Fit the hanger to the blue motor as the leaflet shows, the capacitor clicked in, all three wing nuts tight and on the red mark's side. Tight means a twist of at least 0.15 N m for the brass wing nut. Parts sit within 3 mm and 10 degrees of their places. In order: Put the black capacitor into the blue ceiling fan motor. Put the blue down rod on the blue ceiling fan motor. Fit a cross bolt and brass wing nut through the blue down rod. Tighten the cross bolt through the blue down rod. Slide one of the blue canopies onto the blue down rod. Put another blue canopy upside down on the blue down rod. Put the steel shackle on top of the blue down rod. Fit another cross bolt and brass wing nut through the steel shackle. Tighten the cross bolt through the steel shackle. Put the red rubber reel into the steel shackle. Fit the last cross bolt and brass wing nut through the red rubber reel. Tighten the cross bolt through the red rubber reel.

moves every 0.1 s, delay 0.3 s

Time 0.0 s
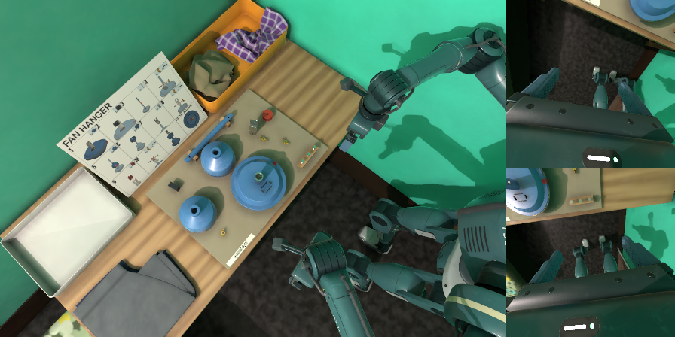C573 R568691337500600500557500582110e632651371 L531700251501600500557500582110e555626182

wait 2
B501502499
B503505499
B504508498
B506511497
B507513496
B508516496
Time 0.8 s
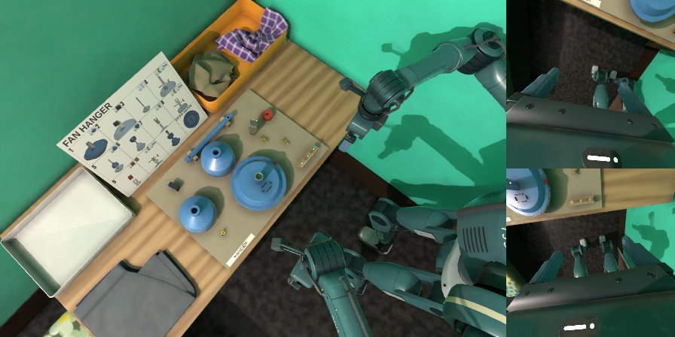C573 R567691336500600500557500582110e632651371 L530700251501600500557500582110e554626182

B509518496
B511520495
B512522494
B513524494
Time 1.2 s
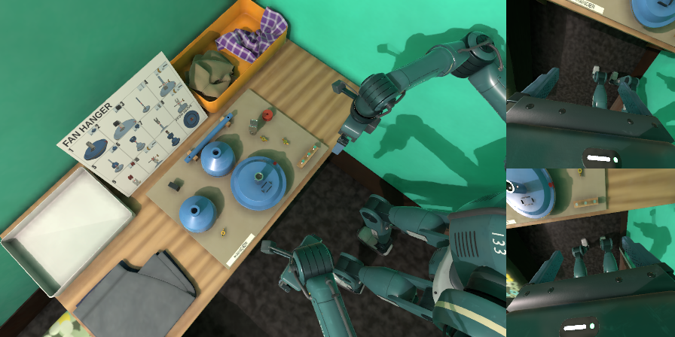C573 R562691334500600500558500581110e628651368 L524700249501600500558500581110e548626180

B514526493
B515528493
B516531492
B517532492
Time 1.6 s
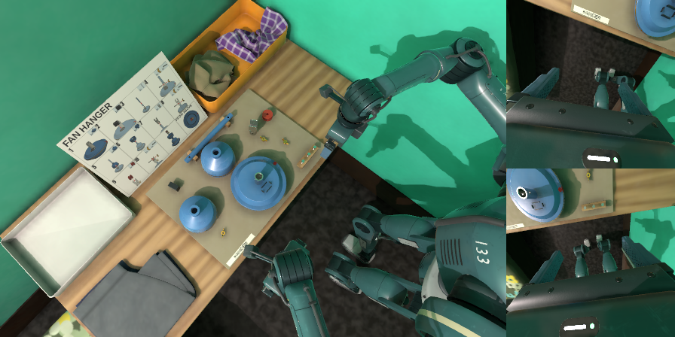C573 R553691331500600500559500581110e620651364 L515700246501600500559500580110e538626177

B518534491
B519535491
B520536491
B521538490
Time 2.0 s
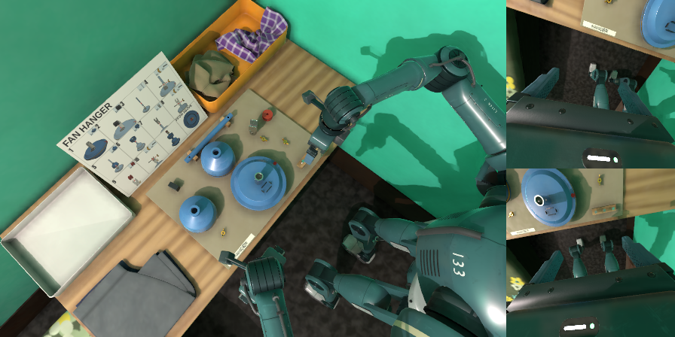C573 R542691326500600500561500579110e610651358 L501700243501600500561500579110e523626173

B521539490
B521540489
B521540490
B522540489
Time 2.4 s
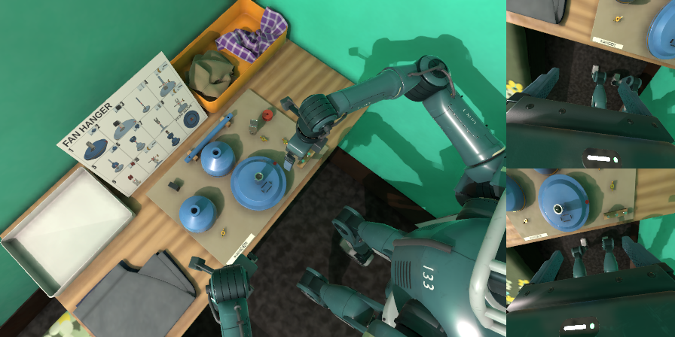C573 R529691322500600500563500577110e597651352 L485700239501600500564500577110e506626169

B522541489
B522542489
B522542490
B523542489
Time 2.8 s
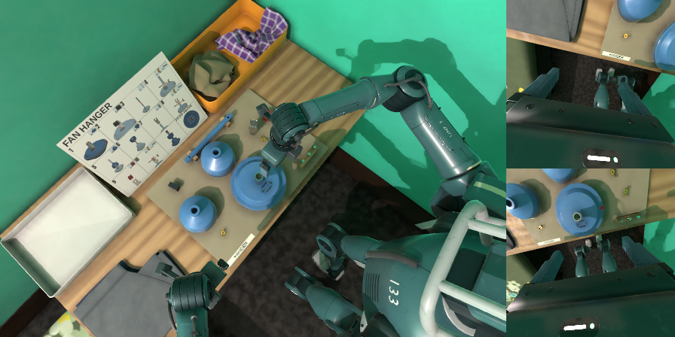C573 R516691317500600500565500576110e583651345 L470700236501600500566500576110e486626165

B523541489
B522540489
B521540490
B521539490
